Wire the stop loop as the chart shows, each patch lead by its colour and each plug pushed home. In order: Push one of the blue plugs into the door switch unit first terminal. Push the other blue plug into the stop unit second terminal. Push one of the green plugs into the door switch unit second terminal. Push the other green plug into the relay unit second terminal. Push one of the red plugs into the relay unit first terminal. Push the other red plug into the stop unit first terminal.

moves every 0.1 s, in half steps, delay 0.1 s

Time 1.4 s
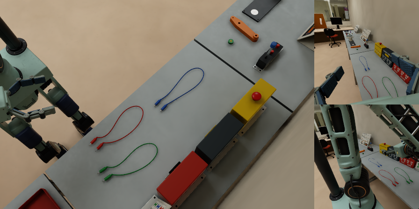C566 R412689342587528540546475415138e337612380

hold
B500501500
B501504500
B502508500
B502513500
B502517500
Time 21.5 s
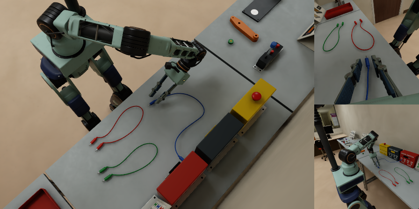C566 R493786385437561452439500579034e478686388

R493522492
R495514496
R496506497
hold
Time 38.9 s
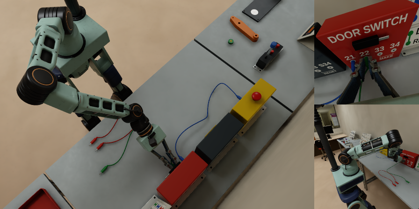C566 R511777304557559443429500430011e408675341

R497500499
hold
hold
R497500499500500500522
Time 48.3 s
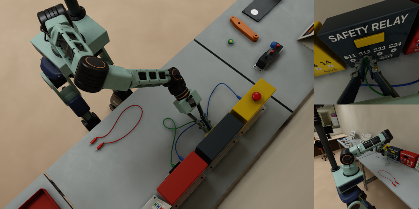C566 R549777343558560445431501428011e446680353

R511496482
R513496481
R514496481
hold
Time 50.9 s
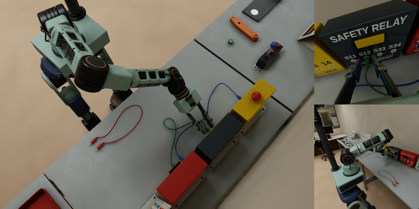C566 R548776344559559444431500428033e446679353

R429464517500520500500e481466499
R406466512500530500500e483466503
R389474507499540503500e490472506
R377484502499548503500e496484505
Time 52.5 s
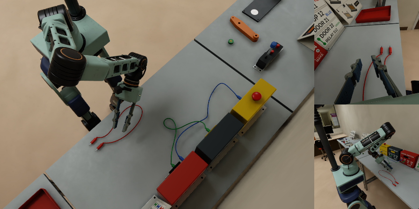C566 R452771343469561427408501539033e431666350

R401540482500536500500e452528472
R420542483501526502500e461526476
R447534486501514502500e475522484
R470524492500506500500e485516490
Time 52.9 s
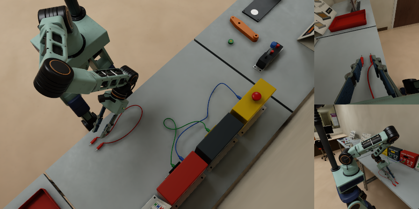C566 R430780340451561438421500562033e420672345

R489512497
R496504500
hold
hold
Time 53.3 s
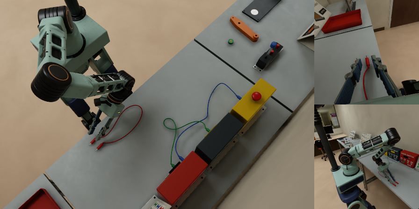C566 R426783339450561439423501564033e419674343

R500506496
R497516490
R493524488503500501500
R491528489
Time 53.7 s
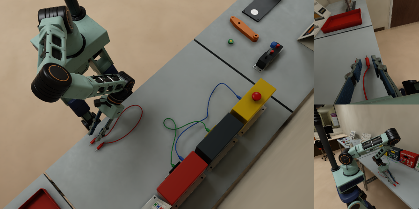C566 R426785338450561439423500564034e418675343

R492522491
R496516493
hold
hold
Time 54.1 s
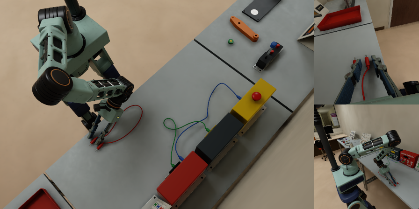C566 R424790336449562440423499564033e418678342

hold
R500500500500500500466
hold
hold
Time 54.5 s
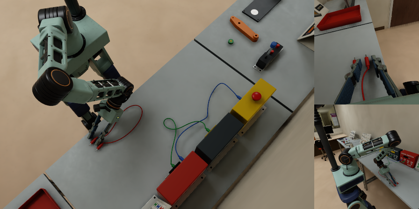C566 R424790336449562440423499564031e418678342

hold
hold
hold
hold
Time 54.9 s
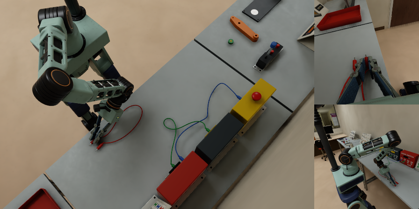C566 R424790336449562440423499564011e418678342

hold
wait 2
R505488502
R512476505500496500500e497484504
R526462510500490500500e506474510
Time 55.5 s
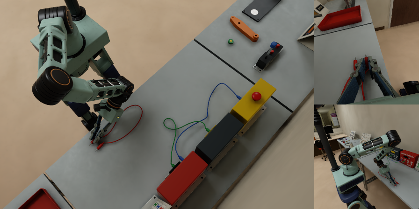C566 R425788336450562439423500564011e418677342

R544450512500482500500e514464517
R568444519498472501500e529458523
R585448525498464501500e541462528
R599458529500460500500e546470529
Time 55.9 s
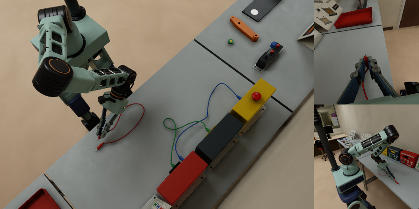C566 R437778339461562432413500550011e421670345

R607468532500458500500e551480529
R609476531500458500500e551486529
R612482531500456500500e548490528
R613488530500456500500e542492527
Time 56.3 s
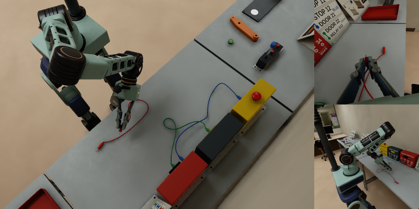C566 R460771346484561423402499520011e432665352

R613494530501458497500e537496525
R615496529501456497500e532498521
R617496528500456500500e529498518
R616500527502458499500e526500518
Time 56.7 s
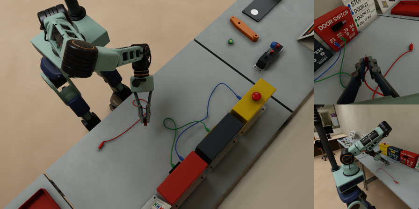C566 R485769352509561421401499488011e441664357

R616504527502458499500e522502515
R616506522502458499500e518504511
R615510520502458499500e516510507
R615512518501460497500e516512505
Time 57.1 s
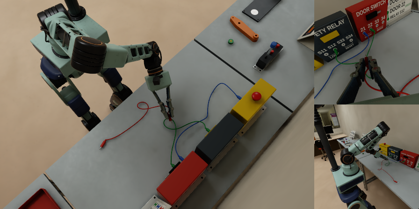C566 R510770358532562428409499459011e447665361

R616514515501462497500e515516503
R614516507502464499500e513522499
R609520498502468499500e512524498
R594522491502476499500e515528498
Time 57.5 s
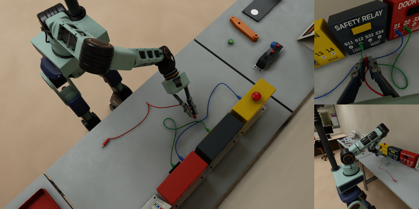C566 R536773360550561439423499436011e451669362

R577520486502482499500e515532498
R554514486
R532510487501496497500
R511506491
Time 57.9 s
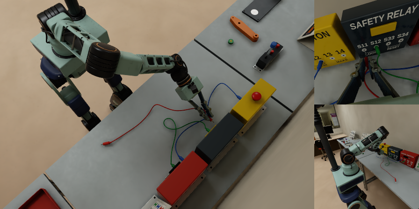C566 R551776358556562445430500428011e455674362

R503504496500500500500
hold
R500500500
hold
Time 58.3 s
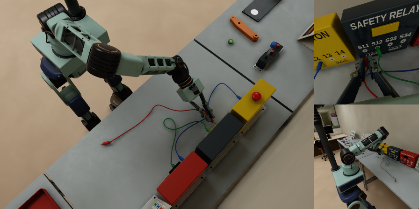C566 R552777357557561445430500428011e456675362

hold
hold
hold
hold
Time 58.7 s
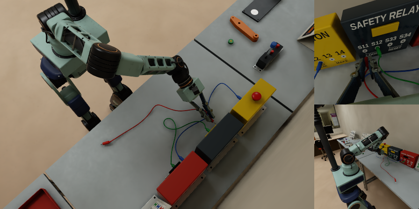C566 R552777357556561445430500428011e456675362

hold
R504500495
R512502489
R516502484
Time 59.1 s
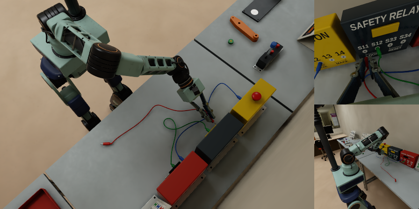C566 R552777356556561445430500428011e456675362

R520502482
R518500483
R515500485
R515498482
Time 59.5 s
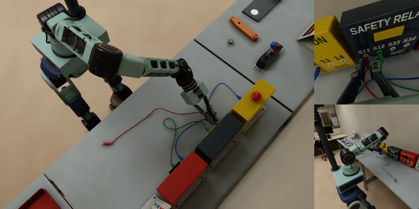C566 R556777353556562445430500428011e457676363

R513498486
R512498484
R514498483
R514498481
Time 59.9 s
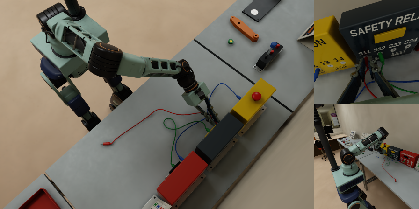C566 R557777352556563446430500428011e457676363

R509496483
R511496482498500497500
R514496481
hold
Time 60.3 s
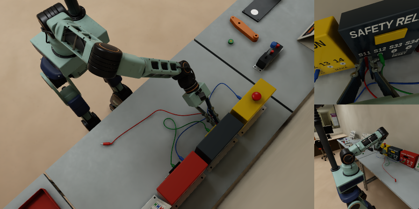C566 R557777351556563447431500428011e457676363

R514496481
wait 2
R508498486
R505500493
R501502497
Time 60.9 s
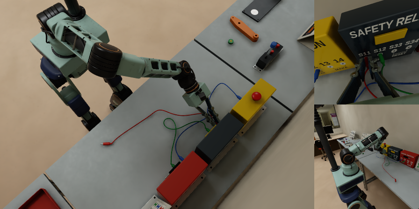C566 R557777351556563447431500428011e457676363

R497502499
R496502500
hold
hold
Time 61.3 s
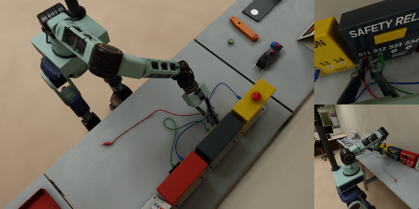C566 R557777351557561446431500428011e457676363

R498502501500500500522
hold
hold
hold
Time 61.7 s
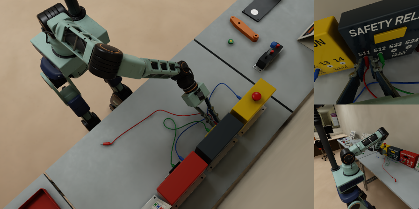C566 R557778352557561446431500428023e457677363

hold
hold
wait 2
R497492502
R491484505501502502500
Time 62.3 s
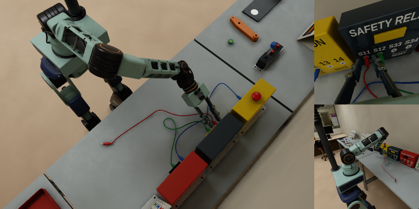C566 R557778352557561446431500428033e457677363

R477474508501508502500
R462468510500514500500e491472505
R441464506497528499500e493472508
R424466499498542501500e502474515
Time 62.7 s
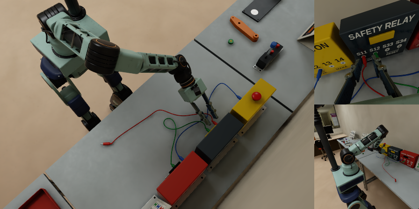C566 R550772353553562441425501434033e455672364

R414474493498554501500e510484517
R406480484498562501500e515494519
R400490478498566501500e517506514
R400494478498568501500e517514509
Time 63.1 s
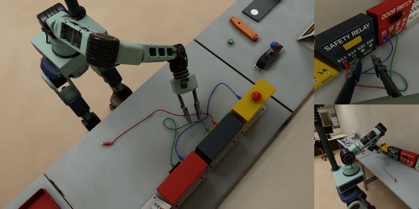C566 R531766351525561425405500468033e456668367

R399498476498570501500e514518504
R398500474498570501500e507522496
R398502474498568501500e503526489
R398506474499568503500e497520486
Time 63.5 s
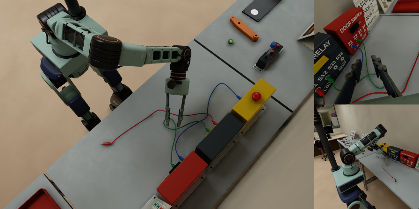C566 R510766346487561422402501518033e457670367

R398508473499568503500e497504495
R398510473497568504500e495494498
R398510474498568501500e492498493
R400514473498568501500e480510477
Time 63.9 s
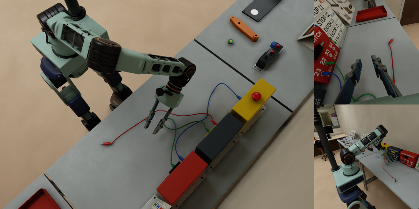C566 R487768341450560438422500563033e456672365

R398518473498566501500
R395522472499566503500e467514466
R398528473501564502500e465514467
R401534475500560500500e456524458
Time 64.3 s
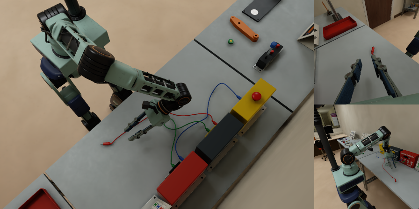C566 R465772335426559469462500592033e450674359

R411540477500548500500e450528457
R426540482500534500500e462530464
R450534489500520500500
R471522493498508501500
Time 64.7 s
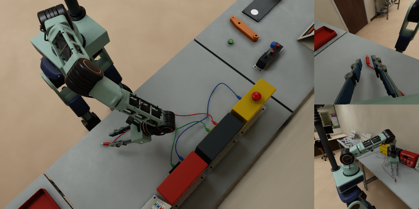C566 R447781331420559495493499600033e441679350

R487512498
R497504499500500500500
hold
hold
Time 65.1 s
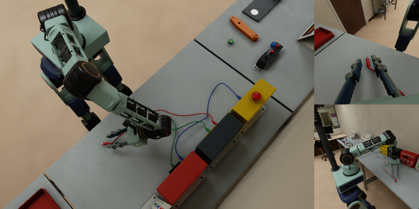C566 R444783330419559497496500600033e439681349

R497508499
R493518499499500498500
R487528498
R483530498
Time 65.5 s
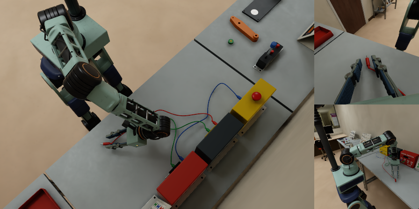C566 R443785330420560496496500600033e439682349

R487526501
R491516500
R497506499
hold
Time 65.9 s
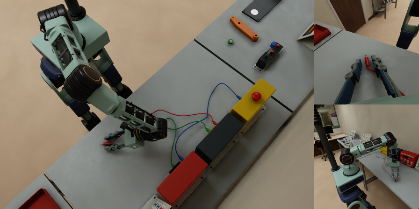C566 R441790330420559496496500600033e439685348

hold
hold
R500500500500500500466
hold
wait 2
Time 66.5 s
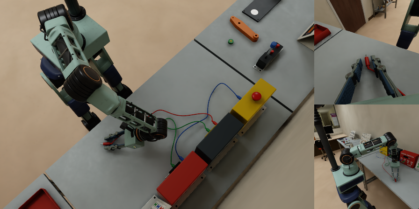C566 R441790330420559496496500600026e439685348

hold
hold
hold
hold
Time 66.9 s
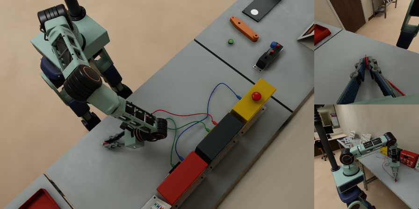C566 R441790330420559496496500600012e439685348

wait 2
R505490504500498500500
R512476509500496500500
R529460518500486500500e507470512
R548450528500476500500
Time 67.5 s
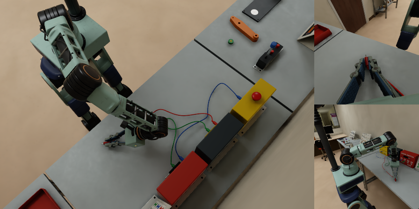C566 R442788331420560495494500600011e439682349

R568448540500462500500
R585450549501452502500
R594460557501448502500e554470552
R600470559500448500500e555480554
